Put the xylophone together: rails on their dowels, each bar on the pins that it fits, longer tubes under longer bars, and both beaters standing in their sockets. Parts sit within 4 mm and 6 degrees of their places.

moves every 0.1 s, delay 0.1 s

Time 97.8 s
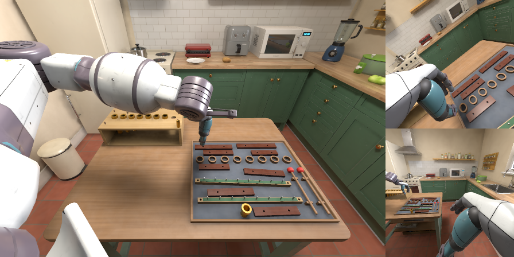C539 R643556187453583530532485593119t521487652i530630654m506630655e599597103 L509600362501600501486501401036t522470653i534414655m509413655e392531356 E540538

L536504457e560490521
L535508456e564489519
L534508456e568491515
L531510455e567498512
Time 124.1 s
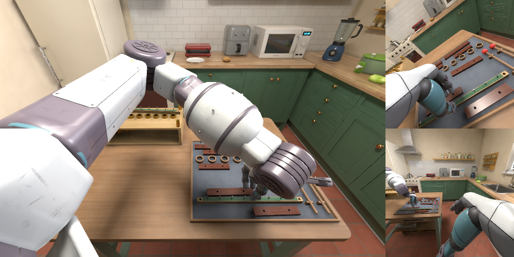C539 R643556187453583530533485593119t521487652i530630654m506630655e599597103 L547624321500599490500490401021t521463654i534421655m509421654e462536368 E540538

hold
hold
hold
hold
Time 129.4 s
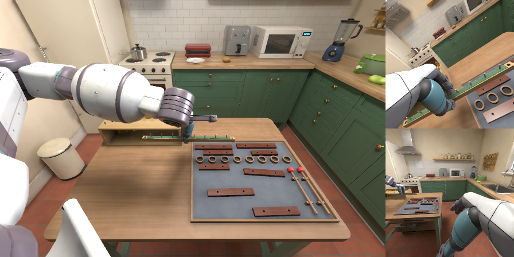C539 R643556187453583530533485593119t521487652i530630654m506630655e599598103 L485604372499600507504507400011t521457653i534426654m509425654e369539341 E540538

L451485530
L451484530500499500500e461525458
L452485530500499500500e467527461
L454486530
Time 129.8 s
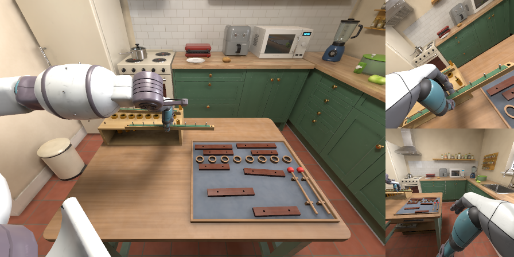C539 R643556187453583530533485593119t521487652i530630654m506630655e599598103 L465597385499600506505506400011t521457653i534426654m509425654e352548324 E540538

L454488531501499500500
L452491531
L451496532501498500500e483517472
L453503531m500506498e487515476
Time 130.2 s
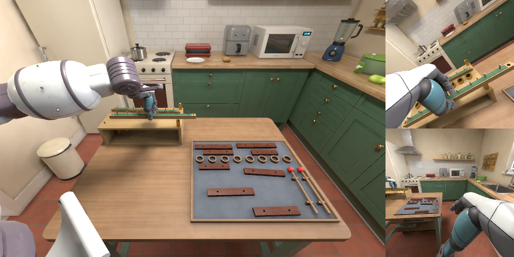C539 R643555187453583530533485593119t521487652i530630654m506630655e599597103 L448593396499600507506507400011t521457653i534426654m509425654e346553315 E540538

L462516527e491511482
L474524520e494508487
L487524510
L496516503
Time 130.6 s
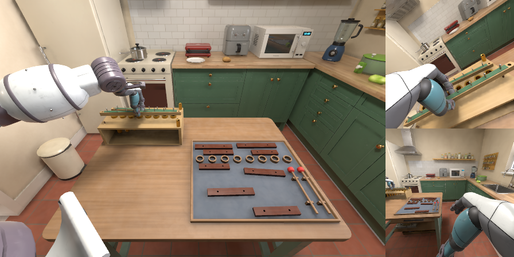C539 R643555187453583530533485593119t521487652i530630654m506630655e599597103 L432598407499600506507507400011t521457653i534426654m509425654e342558307 E540538

L500509500
L501503500
L501501500
hold
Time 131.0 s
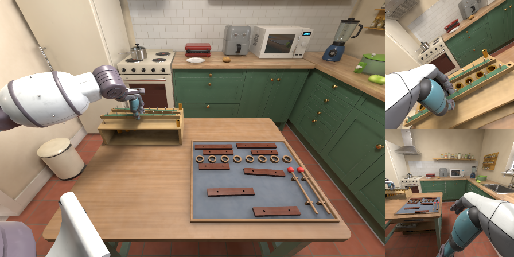C539 R643556187453583530533485593119t521487652i530630654m506630655e599597103 L431603408499600507507507401011t521457653i534426654m509425654e341559306 E540538

hold
L500500499
hold
hold
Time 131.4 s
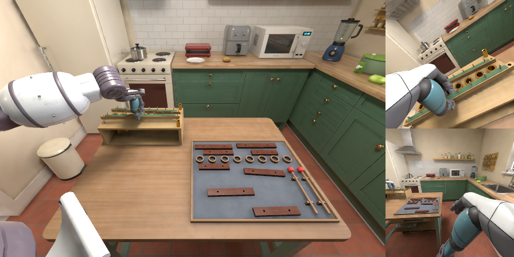C539 R643556187453583530533485593119t521487652i530630654m506630655e599597103 L431603408499600507507507401011t521457653i534426654m509425654e341559306 E540538

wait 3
L500502499498498499500
L500505499497497499500
L499506499498497499500
L499507500499498500500
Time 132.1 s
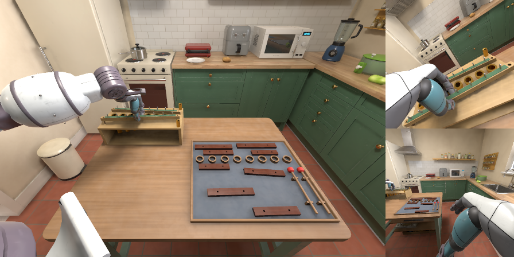C539 R643556187453583530533485593119t521487652i530630654m506630655e599597103 L431605407500600505510505401011t521457653i534426654m509425654e342558307 E540538

L499507500
L500506500
L501506499
L501505499
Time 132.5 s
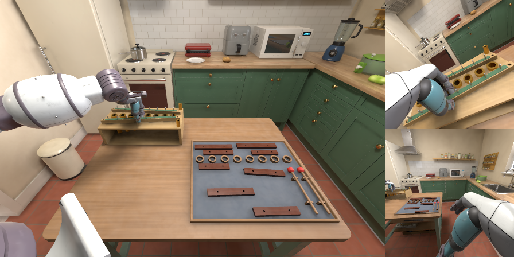C539 R643556187453583530533485593119t521487652i530630654m506630655e599597103 L431607407500600504511504401011t521457653i534426654m509425654e342558307 E540538

L500503500
L500501500
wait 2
Lt501492498i499504499m500503499
Lt501500500i500501500m500501500
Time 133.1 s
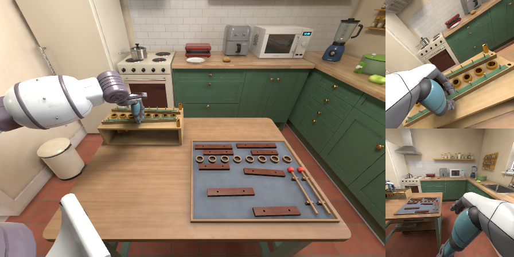C539 R643556187453583530533485593119t521487652i530630654m506630655e599597103 L431609407500600504511504401011t521457653i534426654m509425654e342558307 E540538

Lt500501500i500499500m500499500
hold
Lt500501500i500499500m500499500
Li500499500m500499500
Lt500502500i500498500m500498500
hold
Lt500502500
Lt500502500
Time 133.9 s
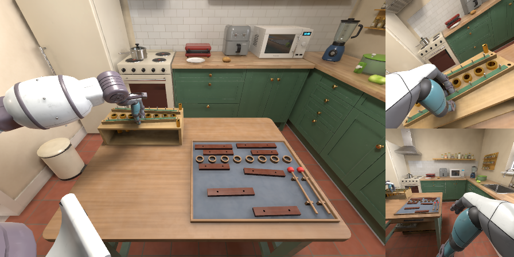C539 R643556187453583530533485593119t521487652i530630654m506630655e599597103 L431609407500600504511504401018t521461653i534422654m509421654e342558307 E540538

hold
hold
L499494500
L499484499
L504472497i500499500e502502503
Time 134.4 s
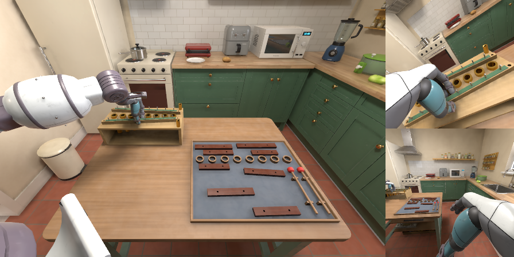C539 R643556187453583530533485593119t521487652i530630654m506630655e599597103 L431606407500600504511504401020t521462653i534422654m509421654e342557307 E540538

L512463495e505501509
L525462492500501500500
L539471487499502500500i499500500
L550485482499502500500
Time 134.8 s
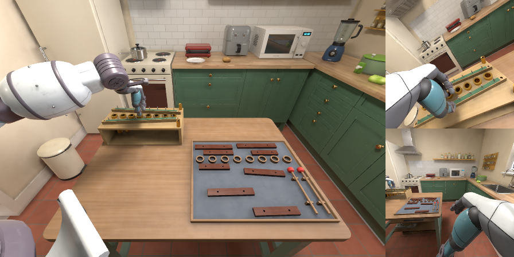C539 R643556187453583530533485593119t521487652i530630654m506630655e599597103 L440592403501600504510504401020t521462653i534422654m509421654e345555313 E540538

L554495479499502501500
L554504478499502501500
L554508479499503500500
L554511480
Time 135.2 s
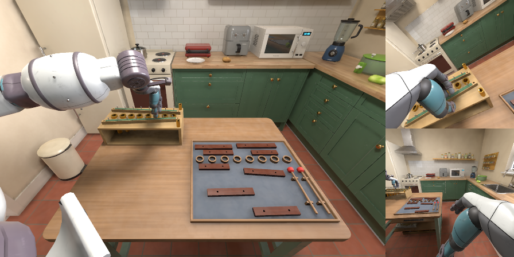C539 R643556187453583530533485593119t521487652i530630654m506630655e599597103 L459592396500600504508504400020t521462653i533422654m509421654e351548323 E540538

L555513481499502500500
L555514481499502500500
Re500500499 L555514481499502500500e544477537
L555513480499502500500e549476537
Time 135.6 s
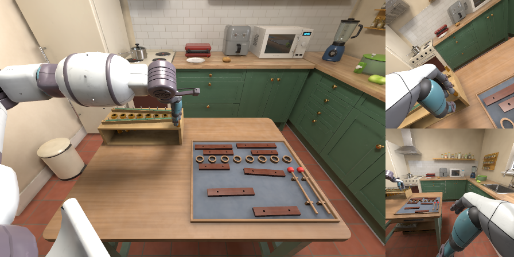C539 R643556187453583530533485593119t521487652i530630654m506630655e599597103 L482597388500600503505503400020t521462653i533422654m509421654e366539339 E540538

L554511480500502500500e549477534
L553513478499502499500e554482531
L553513478499502499500e554483528
L553512479499503500500
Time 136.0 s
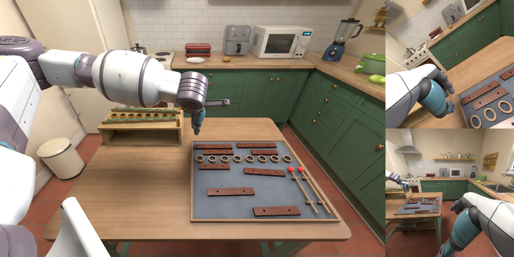C539 R643555187453583530533485593119t521487652i530630654m506630655e599596102 L507602378500600502502502400020t521462653i533422654m509421654e393527356 E540538

L551512479
L551512479500502500500
L552514480500502499500e561495517
L553515481499503499500e563495513
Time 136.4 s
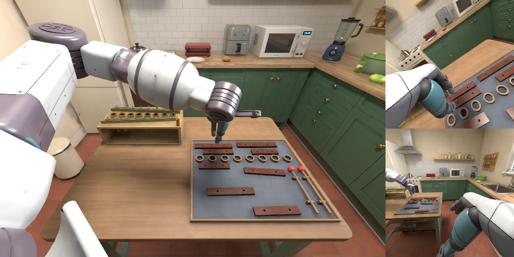C539 R643554187453583530533485593119t521487652i530630654m506630655e599596102 L528607369500600502499502400020t521462653i533422654m509421654e418524364 E540538

L554515481e561498511
Re500503502 L553516480499502500500e562504507
L552515480500502500500e560506505
L551519480500502500500e560508501
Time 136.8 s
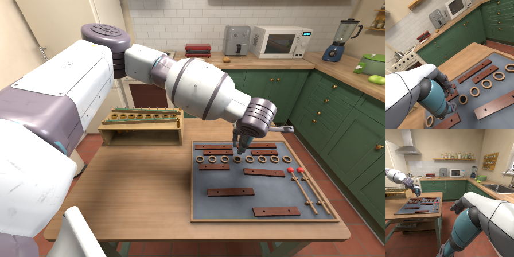C539 R643556187453583530533485593119t521487652i530630654m506630655e599597103 L550615361499600500496500400020t521462653i533422654m509421654e444526368 E540538

L552518480500503499500e558509498
L548525481e555513496
L542529483500502499500e548518495
L530528487e533517496
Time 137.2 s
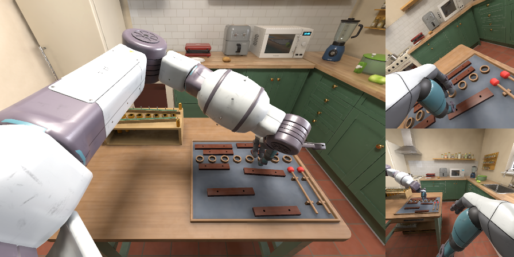C539 R643555187453583530533485593119t521487652i530630654m506630655e599597103 L568623354499600500493500400020t521462653i533422654m509421654e462529367 E540538

L515523493e517514498
L504514498e507507499
L498510500
hold
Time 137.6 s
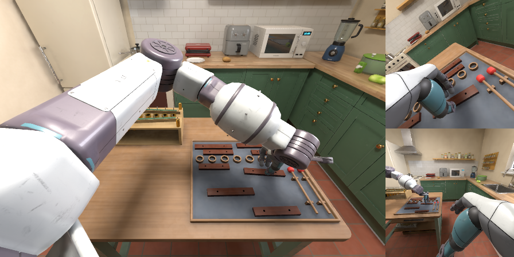C539 R643555187453583530533485593119t521487652i530630654m506630655e599597103 L574631351500600500492500400020t521462653i533422654m509421654e473534366 E540538

hold
hold
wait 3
L500506501t501504500i500496500m500496500
L499512502499501500500t501506500i500495500m500495500
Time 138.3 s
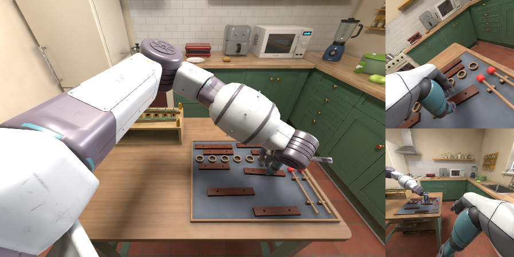C539 R643555187453583530533485593119t521487652i530630654m506630655e599597103 L574632352500600500492500400022t521463653i533421654m509420654e473535366 E540538

L499514501t500505500
L499511501500500500500
L499507500
hold
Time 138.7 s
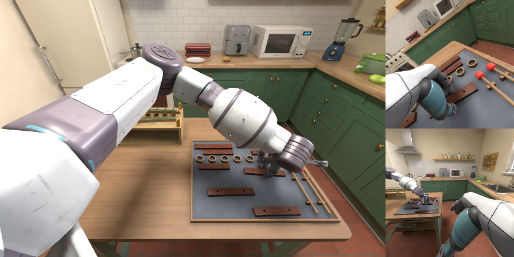C539 R643555187453583530533485593119t521487652i530630654m506630655e599597103 L573636352500600500492500400030t521468653i533417654m509416654e473538366 E540538

hold
Lt500497500i500503500m500503500
Lt500493500i500506500m500507500
L501500500t500490500i500509500m500509500
Lt500499500i500499500m500499500
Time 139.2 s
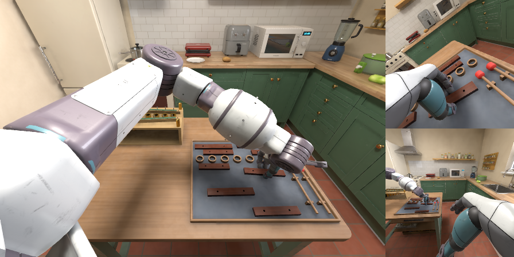C539 R643555187453583530533485593119t521487652i530630654m506630655e599597103 L573636352500600500492500400026t521466653i533419655m509419654e473538366 E540538

Lt501495498i500500499m499500499
Lt501490497i499502499m499502498
Lt501489497i499505499m499505498
Lt501489498i499507499m500506498
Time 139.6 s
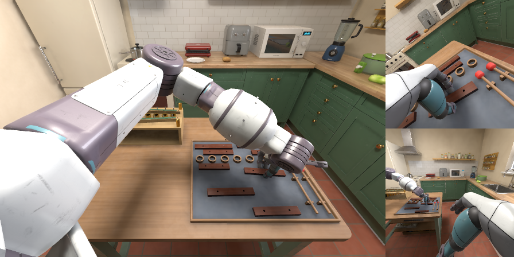C539 R643555187453583530533485593119t521487652i530630654m506630655e599597103 L573636352500600500492500400024t521464653i533420655m509419654e473538366 E540538

hold
Li500506498
Lt501489497
L500496500
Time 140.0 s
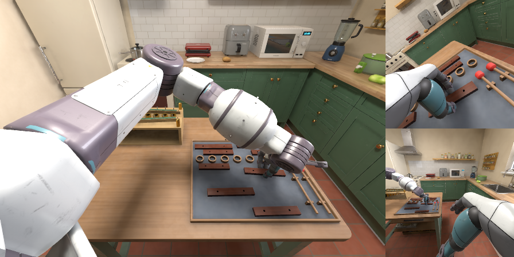C539 R643555187453583530533485593119t521487652i530630654m506630655e599597103 L573636352500600500492500400023t521464653i533420655m509420654e473538366 E540538

L500487500t501492498i499504499m500504499
L499473500500502500500e494482500
L497460501500505500500e486473501
L492450504500508500500e475469502
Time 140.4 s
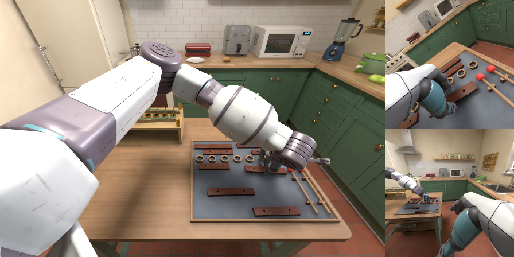C539 R643555187453583530533485593119t521487652i530630654m506630655e599597103 L573632352500600500491500400023t521464653i533420655m509420655e471535366 E540538

L486448507500511500500e464471503
L479450511500513500500e454472502
L472456512499514500500e446478501
L464463515499513500500e436485500
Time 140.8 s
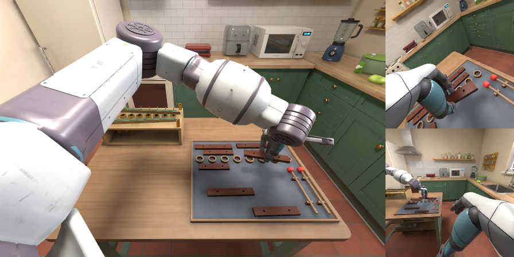C539 R643556187453583530533485593119t521487652i530630654m506630655e599598103 L567609355500600500474500403023t521464653i533420655m509420655e452521367 E540538

L457470518500513500500e430490497
L452479521500514500500e427498493
L451486523499514500500e424506490
L450493524499513500500e426511486
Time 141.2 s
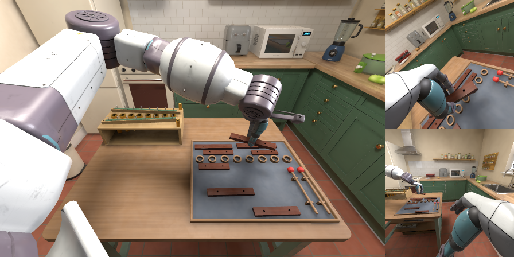C539 R643555187453583530533484593119t521487652i530630654m506630655e599598103 L552598362500600501458501409023t521464653i533420655m509420655e430518366 E540538

L449495525499513500500e427516482
L449497524500514500500e430519478
L449495524500514500500e433519474
L449497523499513500500e436519471
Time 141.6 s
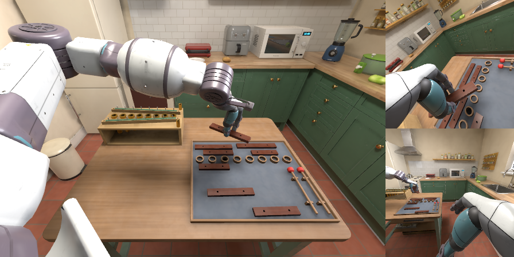C539 R643556187453583530533484593119t521487652i530630654m506630655e599598103 L528596373500600501439500421023t521464653i533420655m509420655e393527356 E540538

L450495524499513500500e443521470
L449495525500513500500e448522468
L447498525500514500500e452522466
L447499524500514500500
